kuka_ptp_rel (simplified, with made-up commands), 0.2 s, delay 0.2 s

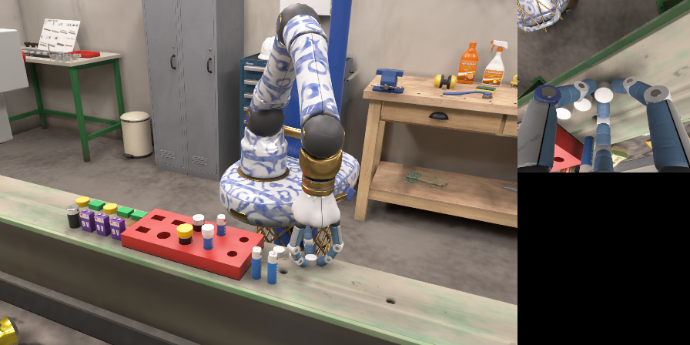R joints -56 32 -13 94 8 55 -3, 395 357 15, -1 -1 -100, 72 69 -1, 23, tips 0 -19 146, 17 9 146, -18 10 146. Torso joints 496. Base. Camera 1004 664 492, -74 -54 -40, -59 80 2

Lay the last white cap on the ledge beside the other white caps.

PTP_REL {A1 0.87, A2 -2.75, A3 -0.29, A4 -1.88, A5 -0.83, A6 4.56, A7 -0.47}
GRIP(35.8)
SET_thumb({thumb_x 0.0, thumb_y -0.5, thumb_z 1.0})
SET_middle({middle_x 1.0, middle_y -0.3, middle_z 0.0})
